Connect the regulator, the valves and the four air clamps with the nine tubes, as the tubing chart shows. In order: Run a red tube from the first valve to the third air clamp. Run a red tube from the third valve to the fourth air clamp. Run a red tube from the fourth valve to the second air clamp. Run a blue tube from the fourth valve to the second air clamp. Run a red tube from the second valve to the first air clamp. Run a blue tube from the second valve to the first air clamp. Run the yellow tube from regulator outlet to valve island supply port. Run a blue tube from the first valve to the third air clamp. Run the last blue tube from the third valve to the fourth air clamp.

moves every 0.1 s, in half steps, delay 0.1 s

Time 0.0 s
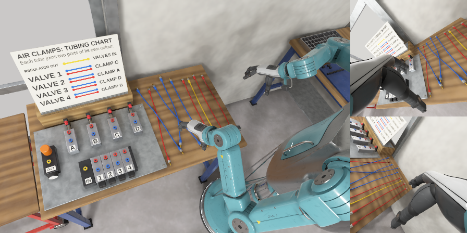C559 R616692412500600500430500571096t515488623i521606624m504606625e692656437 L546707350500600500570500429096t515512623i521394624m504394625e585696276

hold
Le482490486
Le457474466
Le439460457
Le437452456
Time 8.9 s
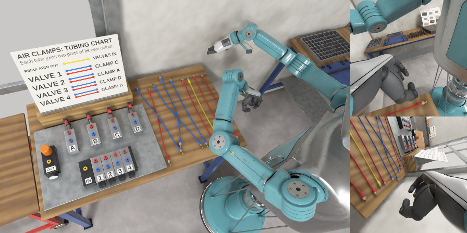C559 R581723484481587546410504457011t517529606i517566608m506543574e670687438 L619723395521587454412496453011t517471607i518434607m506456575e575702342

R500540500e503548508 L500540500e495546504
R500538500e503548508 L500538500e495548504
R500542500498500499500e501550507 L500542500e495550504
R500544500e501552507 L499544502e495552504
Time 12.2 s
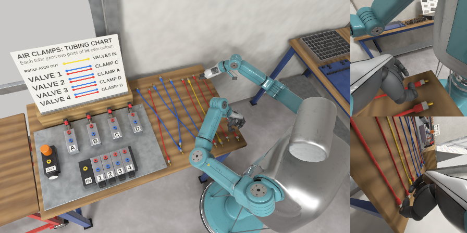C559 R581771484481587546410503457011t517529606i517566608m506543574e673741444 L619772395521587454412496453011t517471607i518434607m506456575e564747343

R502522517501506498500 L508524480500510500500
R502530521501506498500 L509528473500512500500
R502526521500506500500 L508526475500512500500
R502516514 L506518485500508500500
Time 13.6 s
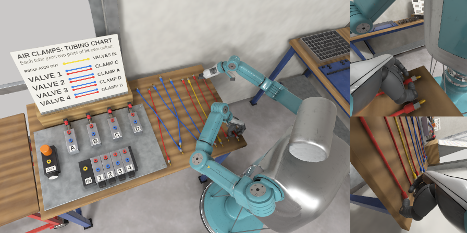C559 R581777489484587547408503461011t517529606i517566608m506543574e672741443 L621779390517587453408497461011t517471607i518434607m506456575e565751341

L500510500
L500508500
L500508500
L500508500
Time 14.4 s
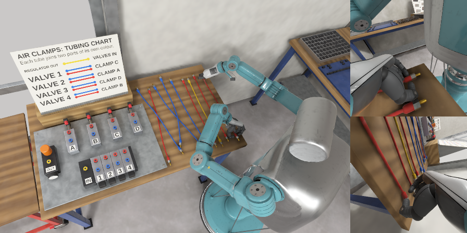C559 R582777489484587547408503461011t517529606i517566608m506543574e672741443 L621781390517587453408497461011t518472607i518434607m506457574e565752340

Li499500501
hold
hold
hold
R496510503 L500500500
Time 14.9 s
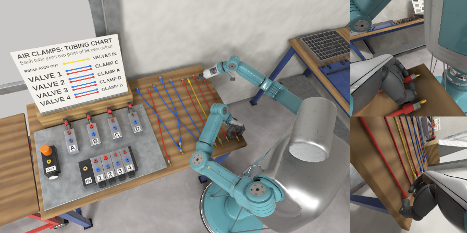C559 R581777489484587547408503461011t517529606i517566608m506543574e672741443 L621781390517587453408497461011t518472607i517434608m506457574e565752340

R494520504 L500498500
R494522504 L500500500
R497516501t500503500i500497500 L500504500t500497499i500503500
R500508500t500505500i500495500 L500506500t500495500i501505500
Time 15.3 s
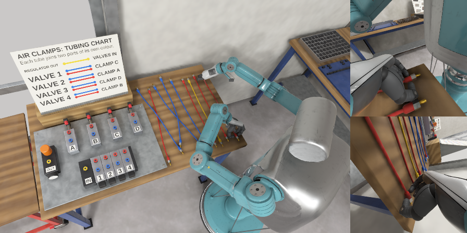C559 R580781489483587547408503461009t517530606i517565608m506543574e670742443 L621781390517587453408497461010t518471606i517435608m506457574e565752340

R502506501 L500508500
Ri500495500 Li500505500
R502506501i500495500 Li500504501
Rt500501500 Lt500499500i500504501
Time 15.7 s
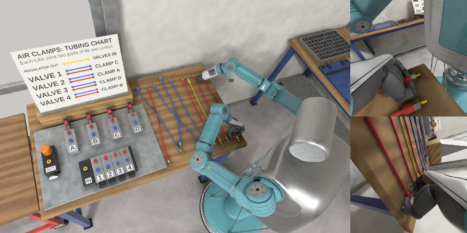C559 R580781489483587547408503461003t517534606i518561608m506543574e670742442 L621781390517587453408497461004t518467607i518440607m506457574e565752340

Ri500499500 Lt500498500i500499501
Rt501505497i501494497m500500499 Lt500498498i500503499
R502504501t502512493i503487493m500500497 L496504498t501491494i502510494m500500497
R502492501t503517489i504482489 L498492499t502483490i503517490
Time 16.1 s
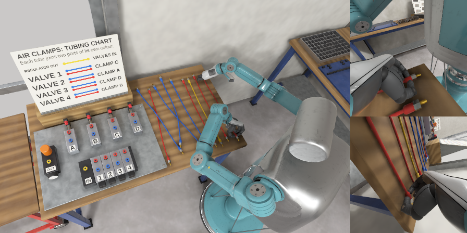C559 R580780489483587547408503461001t518535605i520559607m506543572e670742442 L621782390517587453408497461001t518465605i519442606m506457573e565752340

R503478499m500500497 L497476501t502481489i504518489m500500497
R502466496t502517491m500500497 L498464504t502485492i503514492m500500497
R502464496t501513493i502486492m500500497 L498466504t501489495i501511495m500500497
R501478498t501508496i502491495m500500497 L499478502t501493496i502508496m500500497
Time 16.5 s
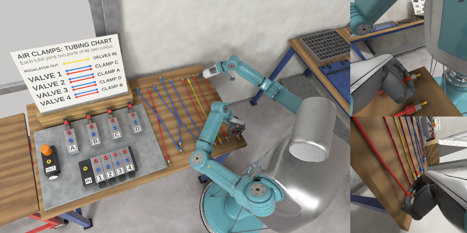C559 R581775489483587547408503461000t518535605i518558607m506544569e671741444 L621776390517587453408496461000t518465606i518442607m506456570e565750342

Rt501507497i502492496m500500497 Lm500500497
Rm500500497 Lm500500497
Rm500500497
Lm500500497
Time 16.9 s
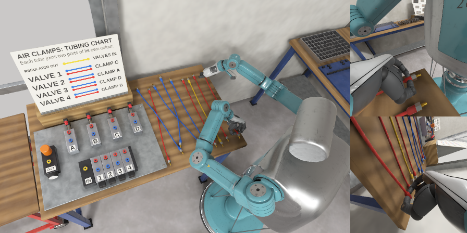C559 R581774489484587547408503461001t518535606i520558608m506544565e671740444 L621775390517587453408497461001t518465606i520442607m506456566e564750342

Rm500501497
hold
R498498499 Lm500499498
hold
hold
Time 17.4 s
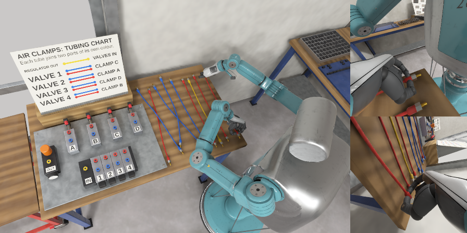C559 R581774489484587547408503461001t518535606i520558608m506545563e671740444 L621775390517587453408497461001t518465605i520442607m506456563e564750342

hold
R495472497491510509500 L490470506512504502500
R488442496483520516500 L478440511526508502500
R485428494479522519500 L470430514532508503500e466464500
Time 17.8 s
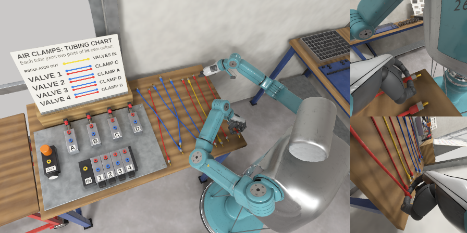C559 R579766488481589542405494470001t518535606i520558608m506545563e671739444 L618767392514592463407500464001t518465605i520442607m506455563e562747342

R483430494478522520500 L468436515532508503500e459454497
R480432494478524520500 L467446517532508503500e463458494
R478434495478524520500 L464452517532508503500
R477434493480524521500 L461458518532508503500
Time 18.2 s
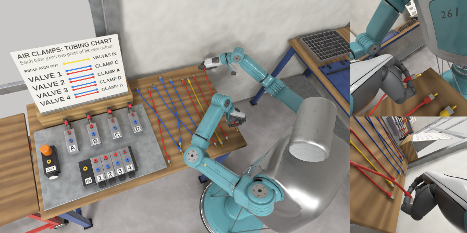C559 R575753487475591532403478487001t518535606i520558608m506545563e669737445 L611757396511598483405505469001t518465605i520443607m506455563e555739341

R475434492480522521500 L459460519530508502500
R477434493479522519500 L458462521530508502500
R477434493479524519500 L459462519532508503500
R477434493478524520500 L459462519532508503500
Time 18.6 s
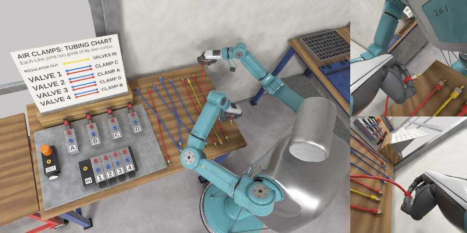C559 R569738484465591522408462510001t518535606i520558608m506545563e666735445 L601748402508599508403510478001t518465605i520443607m506455563e551736339

R477436493480524521500 L460460520531508505500
R477434493480524521500 L458462521531508505500
R477436493479522519500 L459464519532508503500
R477436493479522519500t501509495i501489493 L459464519532508503500
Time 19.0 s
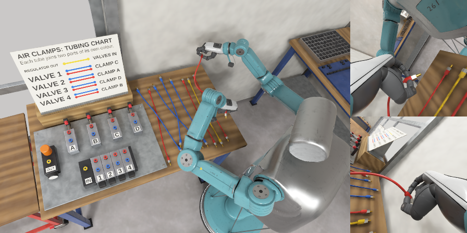C559 R564725483456589516416454529001t518535606i520558608m506545563e661732444 L593740406507596528402511485001t518465605i520443607m506455563e547734336

R477436493480524521500t501507497i501491495m500501500 L459462519532508503500
R477436493480524521500t501508496i501490494 L458462521532510503500
R477436493478524520500t501511495i502488493 L458464521532508503500
R476436490479522519500t501510495i502489493 L458464521532508503500
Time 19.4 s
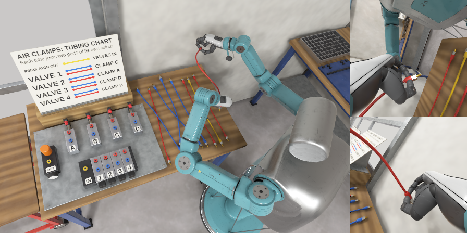C559 R559712481446583511431449550002t518535606i518558608m506545563e655728442 L585732412508587549401512494001t518465605i520442607m506455563e545732334

R476436490481522519500 L459464519532508503500
R478436491480524521500t501507497i502491495 L460464520533508506500
R478436491478524520500t501508496i500490494e475466492 L459466522531508505500
R476436490479524519500i499491495e484452501 L458464521532508503500
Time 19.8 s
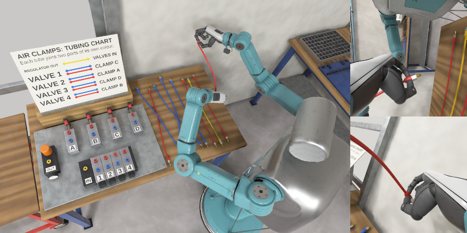C559 R554698479436576508448449569002t518535606i520558608m506545563e648722440 L576724417509573568400509503001t518465605i520442607m506455563e544731332

R478440491482522518500t501510496i501489494e488452501 L460466520530506502500
R487462495489514512500t501512494i502488492e493470501 L474480511519504503500
Rt501511495i502488493
Rt501507497i500491495m500500499
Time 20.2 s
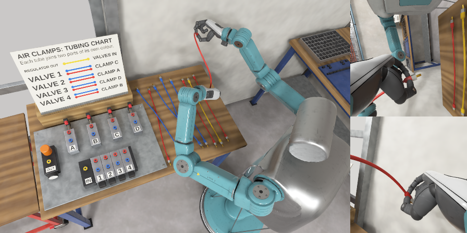C559 R551689478430571509460452578002t518535606i519558608m506545563e647716440 L570719420510563577401507508001t518465605i520442607m506455563e544731332

R500500500
L500500500
B500501500
B500505499
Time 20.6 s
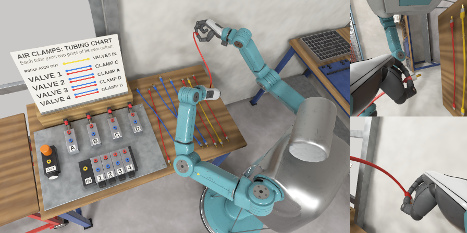C559 R550689478430571509460451578002t518535606i518558608m506545562e647716440 L570719420510563577401507508001t518465605i520442607m506455563e544731332

B499510497
L498500499501500498500 B499517495
B499523493
B498529491
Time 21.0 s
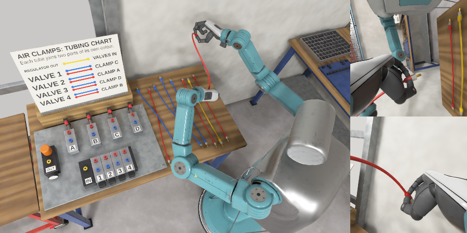C559 R548689473431571510462451579002t518535606i518558608m506545562e644716435 L566719415512563577401507509001t518465605i520442607m506455563e539731329

B498535490
Lt502492497 B498540489
B497545487
B497550486
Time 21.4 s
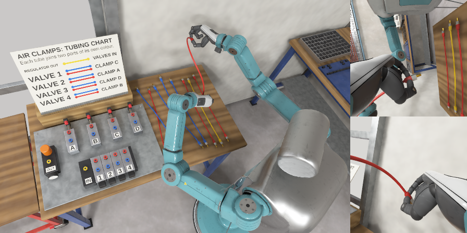C559 R542689465431571512464451580002t518535606i518558608m506545562e636716423 L559719406514563576401508512001t519465606i520442607m506455563e528731320

B497554485
B497558483
B497561482
B497564481
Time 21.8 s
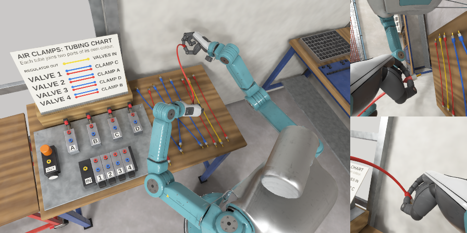C559 R532689452432571516468451581002t518535606i518558608m506545562e624716405 L546719393518563576402507518001t519465606i520442607m506455563e511731308

B497567481
B496569480
B496570480
B496571480
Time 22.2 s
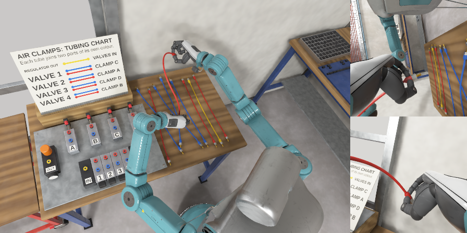C559 R518689436433571521474451583002t518535606i518558608m506545562e608716385 L528719375523563574403507524001t519465606i520442607m506455563e489731295

B497572479
B497572479
B497571480
B496569480
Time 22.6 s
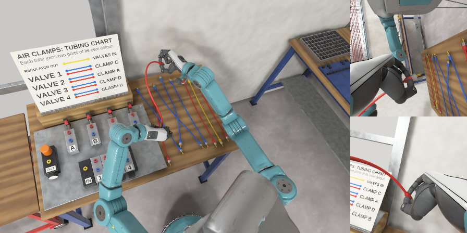C559 R503689422434571525479451585002t518535606i518558608m506545562e591716365 L509719361528563573405508530001t519465606i520442607m506455563e466731283

B496567481
B497565481
B497562482
B497559483
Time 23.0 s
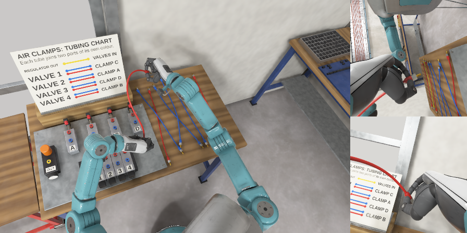C559 R490689410436571529484451586002t518535606i518558608m506545562e574716348 L492719349532563571407508536001t519465606i520442607m506455563e445731273

B497556484
B497551485
B497546487
B498542488
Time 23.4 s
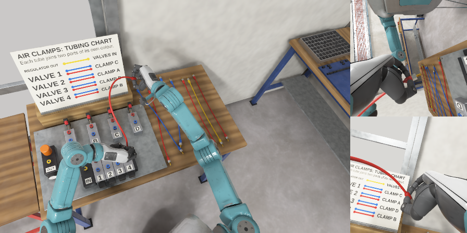C559 R480689402437571531488451586002t518535606i518558608m506545562e559716335 L480719341535563570408508539001t519465606i520442607m506455563e427731266

B498537489
L500500500 B498531491
B498525493
B499519495
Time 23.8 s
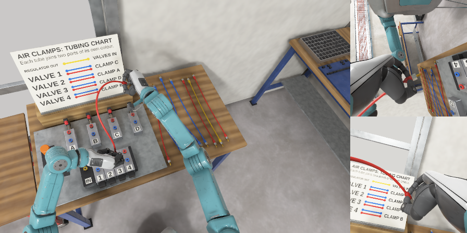C559 R473689397438571533490451587002t518535606i518558608m506545562e550716327 L471719335537563569410508542001t519465606i520442607m506455563e416731263

B499513496
B500506498
hold
hold
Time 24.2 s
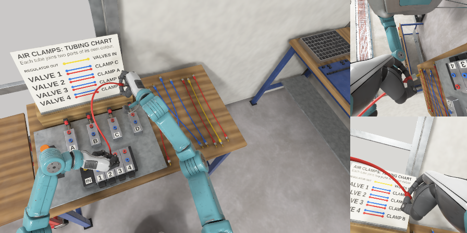C559 R471689395438571533491451587002t518535606i518558608m506545562e548716326 L469719334538563568410508543001t519465606i520442607m506455563e413731262

hold
hold
R494526499495510511500 L483510502504502500500
R488556498489520521500e505544494 L468520506508502497500
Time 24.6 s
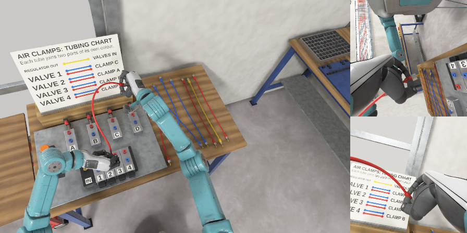C559 R471693395436569534497454589002t518535606i518558608m506545562e547718325 L467720335538561569410507544001t519465606i520442607m506455563e413732261

R481570497486524527500t500508496i502490493m500500501e503552490 L461524507511502497500
R481566497486524527500t500507497i502491494e499548488 L461522507511504497500
R482568495486524527500e495544488 L461522507510504498500
R482568495487524525500e488544485 L461524507510502498500
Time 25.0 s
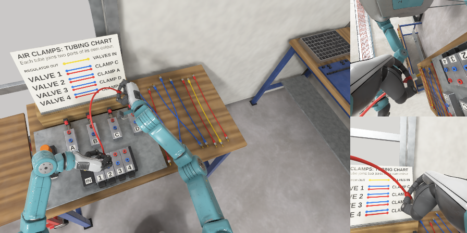C559 R467705395431561539519463591002t518535606i518558608m506545563e548728323 L460724336541556572411506546001t519465606i520442607m506455563e411736258

R482568495487524525500 L462524508512502499500
R482566495486524527500 L461524507512504499500
R481566497486524527500 L461524507510504498500
R481568497485524524500 L462524508510502498500
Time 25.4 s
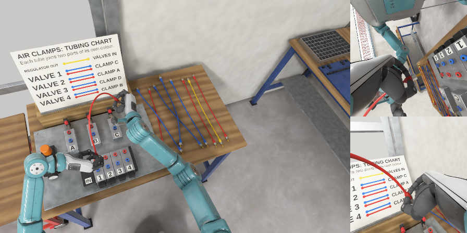C559 R463720394427550547543479588002t518535606i518558608m506545563e542738318 L451730338544548576413503549001t519465606i520442607m506455563e409738255

R482568495485524524500 L462524508510502498500
R482566495487524525500 L462524508510502498500
R480570499488522523500e472522472 L467530508510502498500
R479574502490520520500e480510483 L474542511508502497500
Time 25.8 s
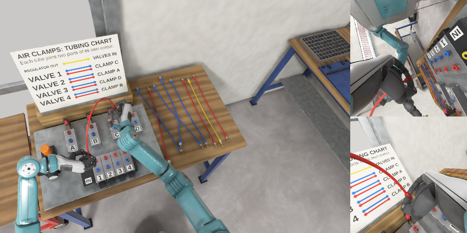C559 R459735394427542554559496581002t518535606i518558608m506545563e535744311 L443735340546542578414501550001t519465606i520442607m506455563e408740253

R478580507494512512500e490502493 L491560518
R479584514e497496501 L507576522502500501500
R481582515e495490502 L513582523
R484572514t500509496i502489492e490486502 L512572520
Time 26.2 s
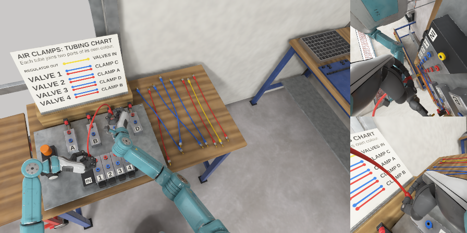C559 R455750397428541556562500579002t518535606i518558608m506545563e533744310 L444749344546541579414500551001t519465606i520442607m506455563e412745253

R489542508t501511495i503487491e492490503 L508544511t500491496i501509495
Rt501513494i503486490 Lt500493497i500508496
hold
Rt500508497i502490493m500500499
